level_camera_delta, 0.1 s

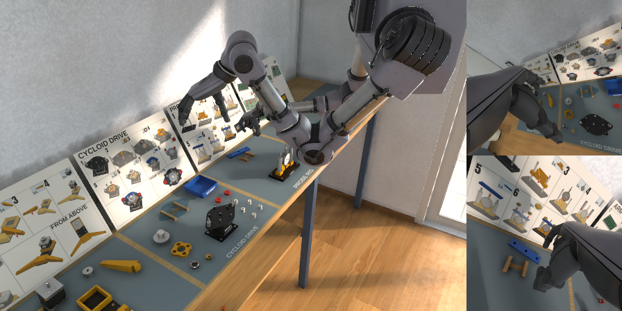R 50 798 1480, -1 100 -1, -65 0 76, 24, tips 15 19 109, 23 73 110, 5 44 74, -11 40 66, -27 38 59. L -90 458 947, 0 100 -1, 99 0 -10, 96, tips 15 12 123, 26 -105 124, 5 -106 125, -16 -106 122, -40 -102 103. Base. Camera 911, -2 52 85, 100 3 0

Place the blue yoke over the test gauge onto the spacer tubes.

R463547520501511499497t500502499i500498500m500500501r500500499l500500499 L500500500500500500500 B500500500
